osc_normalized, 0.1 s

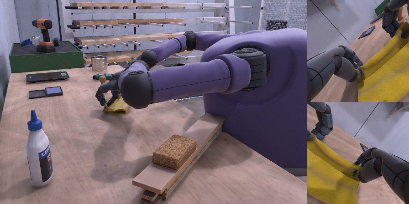R 631 38 33, 24 16 -96, 91 30 28, 3, tips 17 33 105, 26 52 106, 7 52 106. L 595 183 34, 28 -3 -96, -95 -15 -27, 3, tips 17 -32 104, 26 -51 105, 7 -51 105. Camera 45 1075 389, 35 -88 -32, -93 -37 0

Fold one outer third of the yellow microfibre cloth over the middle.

[0.014, 0.005, -0.012, 0.009, -0.024, 0.006, 0.99, 0.000, 0.000, 0.000, 0.000, 0.000, 0.000, 0.000, 0.000, 0.000, 0.007, 0.002, -0.010, 0.011, -0.027, 0.009, 0.94, 0.000, 0.000, 0.000, 0.000, 0.000, 0.000, 0.000, 0.000, 0.000]
